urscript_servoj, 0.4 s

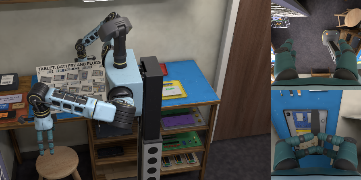R joints 37 115 -78 104 -75 51 74, 239 -583 943, -2 0 -100, -3 100 0, 6, tips 19 -11 108, 19 11 109, -19 5 107, -19 -5 107. L joints -1 121 20 96 123 -103 106, 388 409 1288, 0 0 -100, 0 -100 0, 112, tips 19 66 131, 19 -66 131, -19 -66 131, -19 66 131. Torso joints 789. Base. Camera 205 1411 2227, -13 -80 -59, -99 16 1
servoj([0.6418, 2.0144, -1.3590, 1.8081, -1.3145, 0.8823, 1.2880]) # right
rq_move(241) # right
set_thumb([0.019, -0.011, 0.108]) # right
set_index([0.019, 0.011, 0.109]) # right
set_middle([-0.019, 0.005, 0.107]) # right
set_ring([-0.019, -0.005, 0.107]) # right
servoj([-0.0142, 2.1043, 0.3511, 1.6789, 2.1548, -1.8000, 1.8484]) # left
rq_move(0) # left
set_thumb([0.019, 0.066, 0.131]) # left
set_index([0.019, -0.066, 0.131]) # left
set_middle([-0.019, -0.066, 0.131]) # left
set_ring([-0.019, 0.066, 0.131]) # left
set_torso([0.789])
set_base([0.000, 0.000, 0.0000])

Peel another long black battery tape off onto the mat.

servoj([0.6500, 2.0839, -1.4406, 1.8398, -1.2766, 0.8176, 1.2147]) # right
rq_move(255) # right
set_thumb([0.019, -0.004, 0.104]) # right
set_index([0.019, -0.001, 0.100]) # right
set_middle([-0.019, -0.003, 0.102]) # right
set_ring([-0.019, 0.002, 0.102]) # right
set_base([0.000, 0.000, -0.0003])
